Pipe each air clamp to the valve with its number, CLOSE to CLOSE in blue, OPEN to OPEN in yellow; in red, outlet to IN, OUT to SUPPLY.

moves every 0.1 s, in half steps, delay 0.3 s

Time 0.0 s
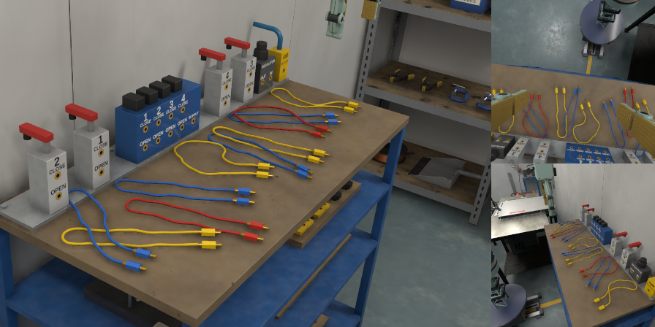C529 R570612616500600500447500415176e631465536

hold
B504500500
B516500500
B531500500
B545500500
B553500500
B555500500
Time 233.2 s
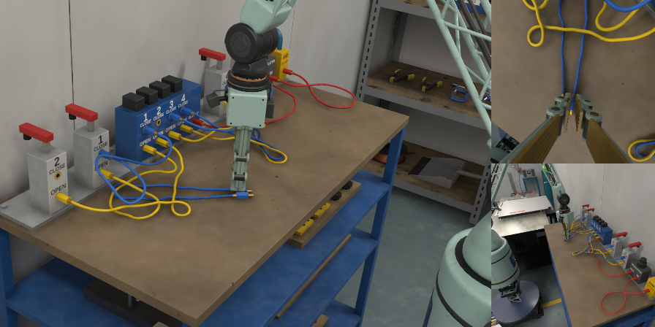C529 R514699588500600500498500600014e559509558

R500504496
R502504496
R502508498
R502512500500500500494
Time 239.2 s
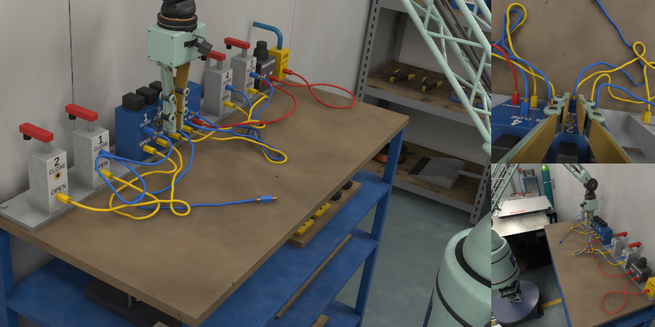C529 R473680619500600500448500415015e548520567

R487500509
R489502507
hold
hold
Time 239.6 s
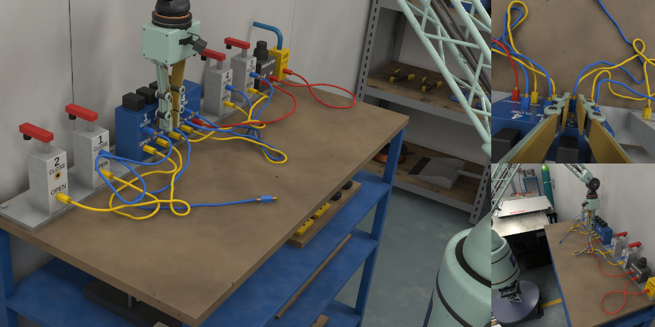C529 R471680621501600499448500415015e546523568

R491502507
R485502509
R481502514
R479502514
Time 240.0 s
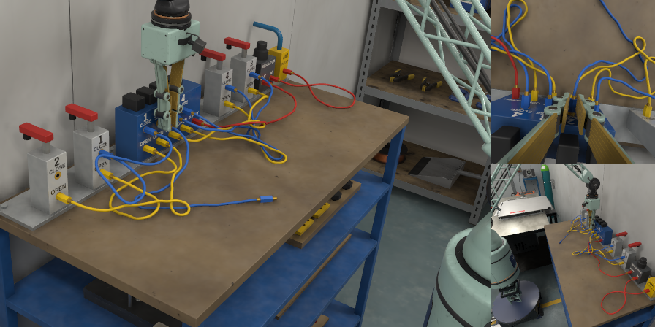C529 R470680621500600500448500415015e546523568

R485502511
hold
hold
R494502504
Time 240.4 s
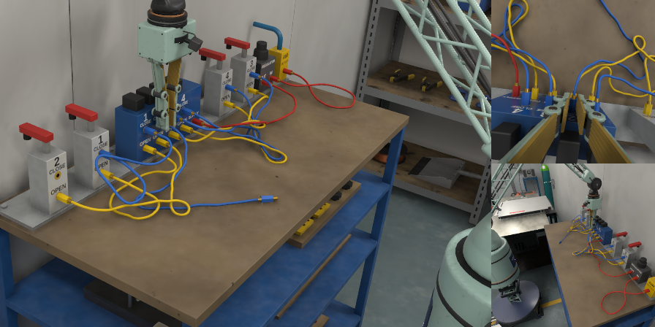C529 R469680622502600499448500415015e545525569

R502502498
R504502498
hold
hold
R502500498498500498510
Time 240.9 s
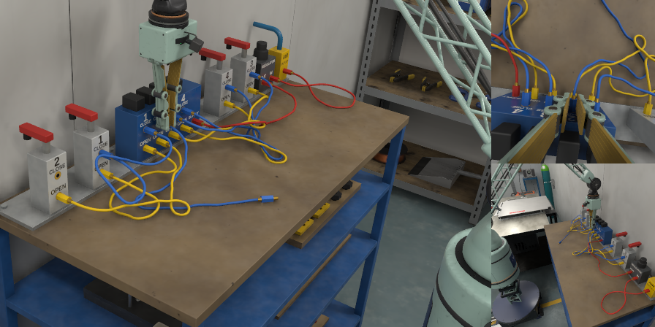C529 R469680622500600500448500415015e546523568

R502502498500500500509
R504502498500500500500
R502500500
R500496500
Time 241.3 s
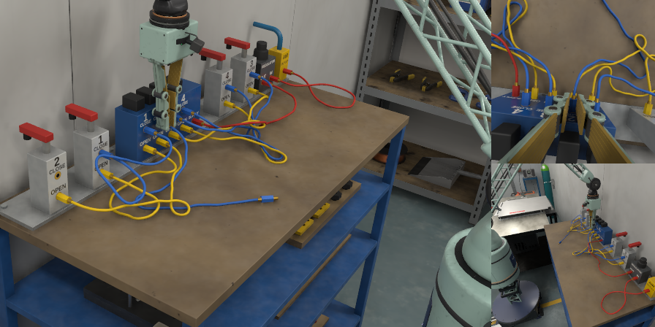C529 R469680622500600500448500415015e546523569

R502488498
R511474493500502500500
R527458484500506500500
R544452472500516500500
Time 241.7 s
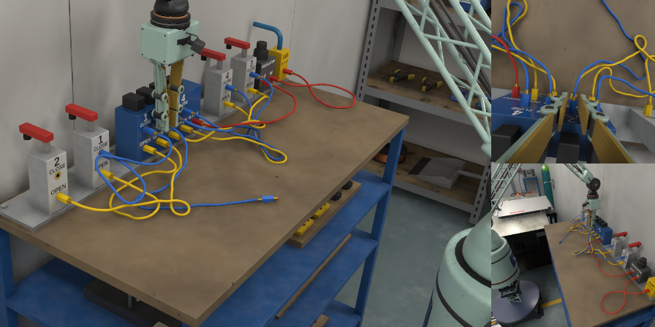C529 R469680622500600500448500415025e546523568

R563454459500532500500
R572470450498552498525
R576490446498570498500
R574506448498582498500
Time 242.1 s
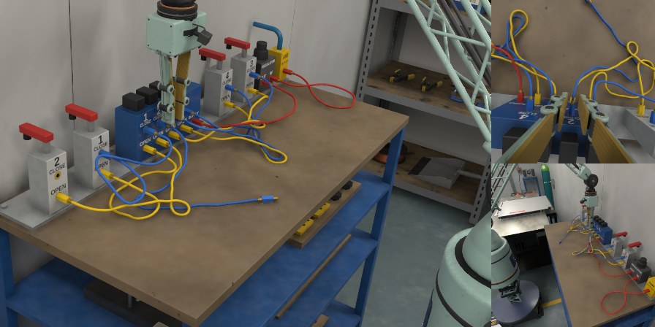C529 R474672618499600500443500418025e552516564

R572514450498586496500
R568516452498586496500
R564518453496584498500
R564518451496584498500
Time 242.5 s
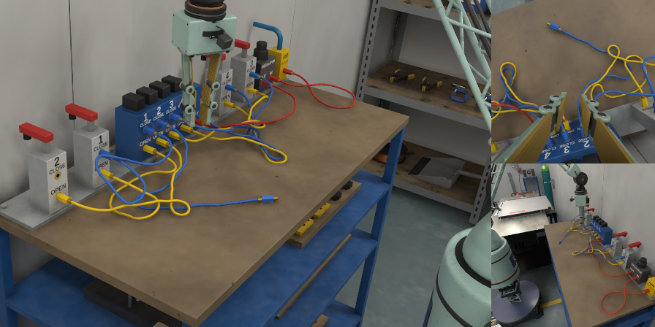C529 R490669608498600501412499453035e563506557

R564518453498584498500
R564520453498584496500
R567520455498582496500
R565528455498582498500
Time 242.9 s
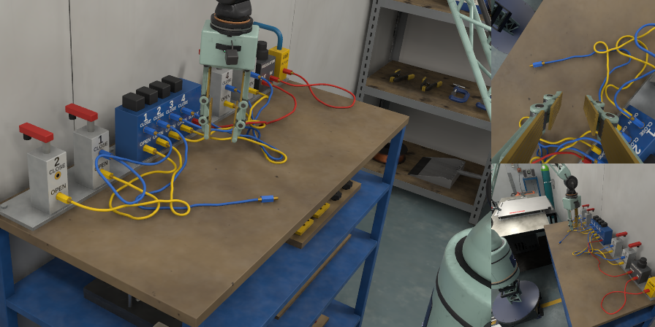C529 R504673598498600501401498513050e570500552

R561538455498582498500
R555548459498574498500
R547552466498564498500
R536548475498548498500
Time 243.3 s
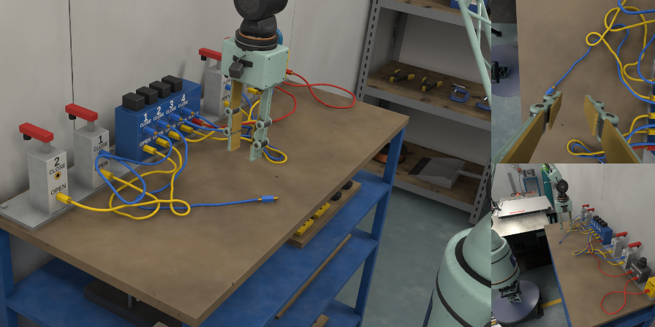C529 R518678588499600501427498568050e575497549

R523534484498530498500
R511518491498516498500
R504506498
hold
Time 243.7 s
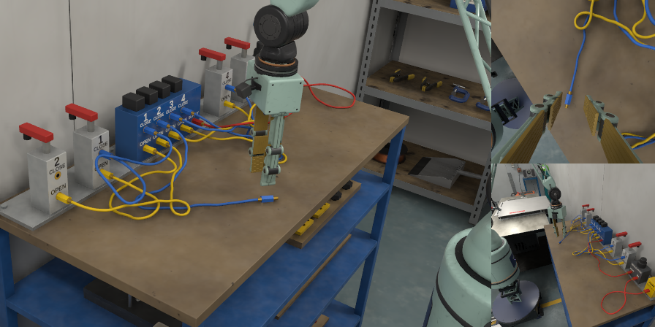C529 R528688581499600501466499594050e573498550

R500500500
R500500500500500500479
R500506500
R500514500
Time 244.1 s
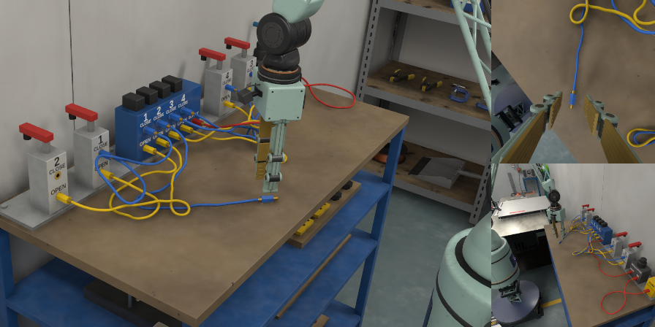C529 R530691580500600500473500596050e571499551

R498526498
R500536498
R500538500
R500532500
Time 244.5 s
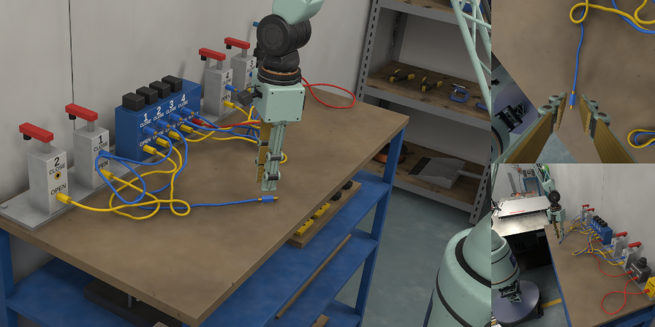C529 R530692580500600500473500596029e570500552

R500522500
R500516500
R500508500
hold
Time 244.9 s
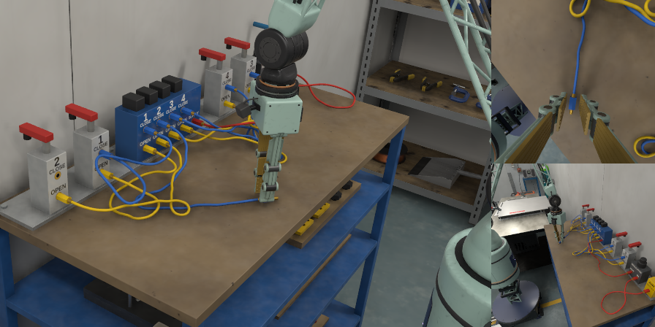C529 R529699580500600500473500596029e565505556

hold
R500500500500500500472
hold
hold
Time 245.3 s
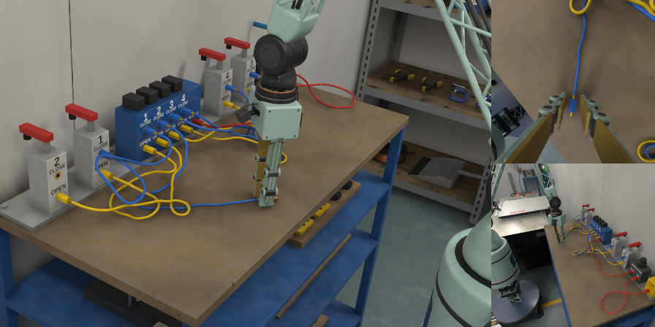C529 R529701580500600500473500596029e563506557

hold
hold
hold
hold
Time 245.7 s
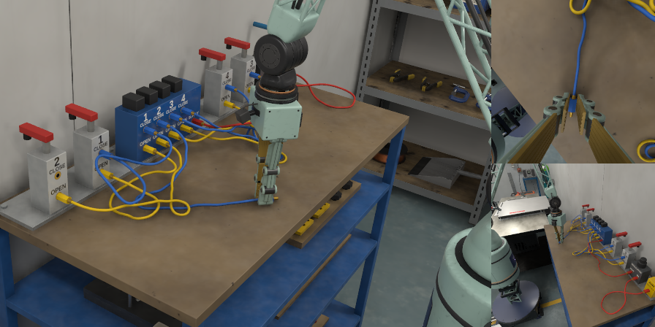C529 R529701580500600500473500596016e563506557

hold
R500492500
R498482500500498500500
R492462497500490500500
R483442493500478500500
R471416488500464498500
R459400485500454498500
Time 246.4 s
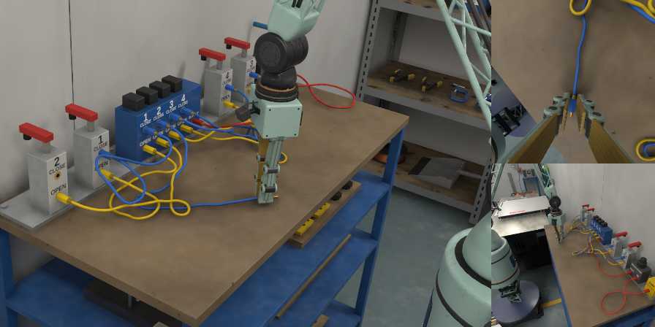C529 R529700580500600500473500596015e564505556

R446388480498446498500
R440386479498440500500
R434398473498436500500
R423416470498434500500
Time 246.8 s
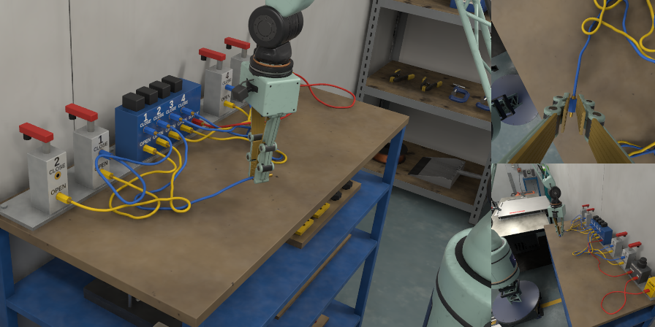C529 R524684578500600501451499587015e573497546

R407446465498430500500
R392472461496428500500
R380494455496426500500
R374506454496424502500
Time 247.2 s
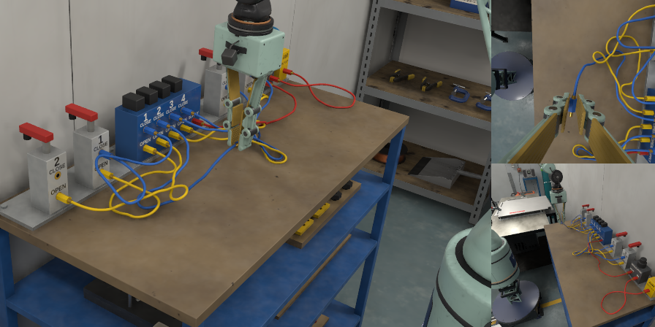C529 R510662573500600501418499557015e581491534

R372510452498422504500
R370512452498422504500
R372512452498422504500
R372512452496424504500
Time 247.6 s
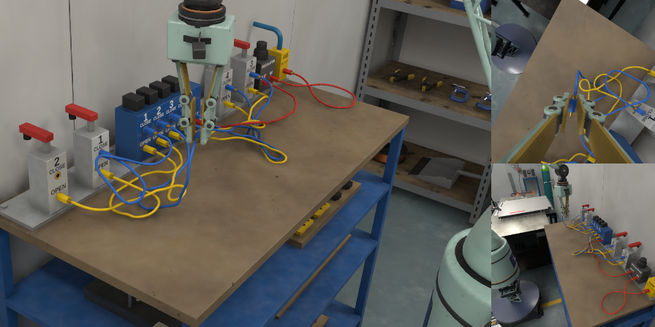C529 R487658564502600500400502507015e568496531

R374512452496424506500
R376516454496426506500
R389530465498438506500
R406544477498452506500
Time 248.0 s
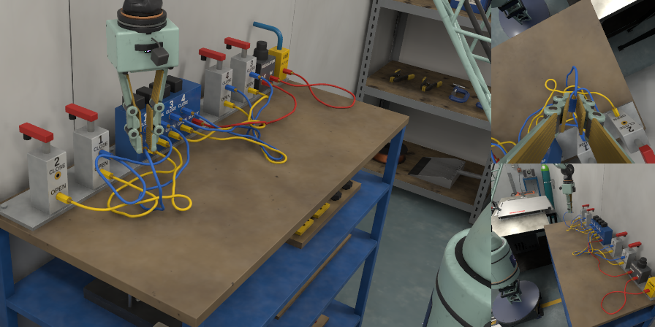C529 R461660553503600501412503452015e550506528

R431560493498470506500
R452568506498484506500
R469564511
R479550510
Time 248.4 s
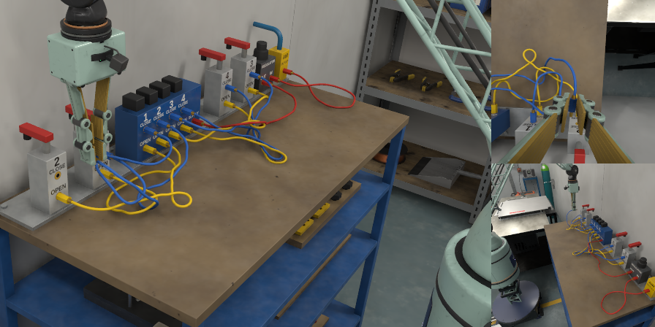C529 R438665546502600500442502419015e534518525

R489532507
R494518504
hold
R500502500
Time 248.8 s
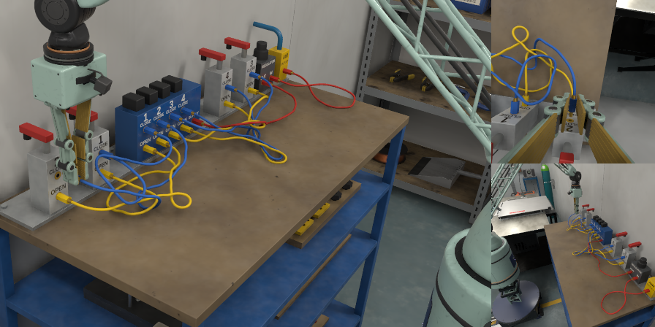C529 R430677547501600500448500415015e525526527

hold
hold
hold
R496500502
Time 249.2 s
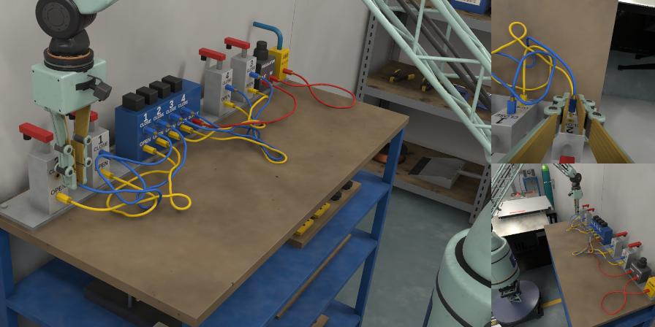C529 R430679548500600500448500415015e524527528

R490500503
R487500507
R485500509
R485500511
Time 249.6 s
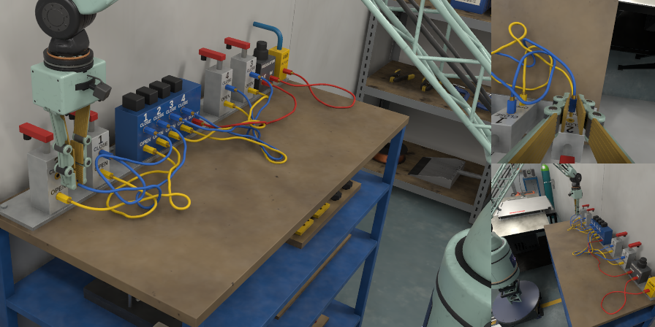C529 R429679548500600500448500415015e524527528

R481502512
R477502514
R475502514
R477502514
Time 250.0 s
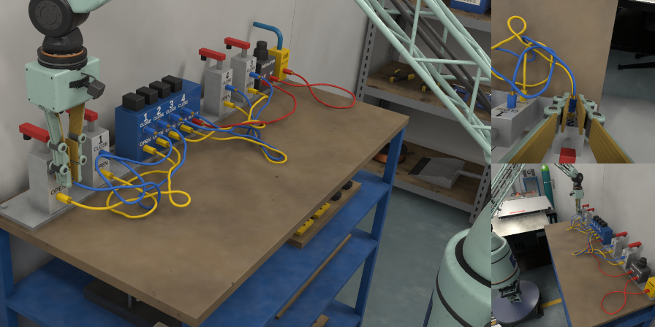C529 R426679549501600499448500415015e522530529

hold
hold
hold
hold
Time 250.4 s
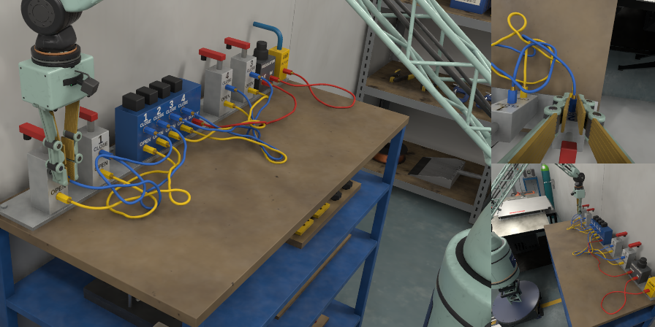C529 R425679551502600499448500415015e520532530

hold
hold
hold
R487502507
